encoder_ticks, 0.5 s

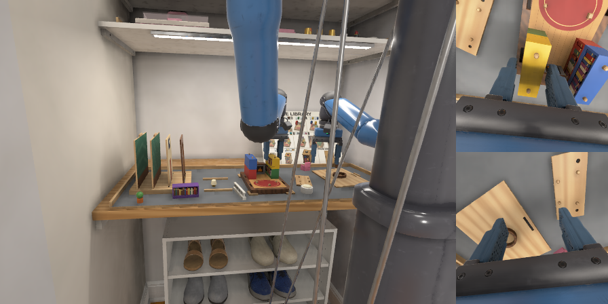R joints -4 5 109 0 -114 26, 451 -191 101, -1 0 -100, 37 93 0, 75. L joints -27 20 89 0 -109 26, 500 3 106, 0 0 -100, 1 100 0, 43. Torso joints 807. Base. Camera -384 322 328, 96 -15 -22, -15 -99 2
2004,2101,3283,2047,756,2340,75,1742,2272,3060,2048,812,2344,43,807,0,0,2048

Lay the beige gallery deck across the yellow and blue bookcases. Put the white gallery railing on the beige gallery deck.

2005,2103,3282,2047,754,2340,75,1742,2273,3060,2049,811,2344,43,841,0,0,2048
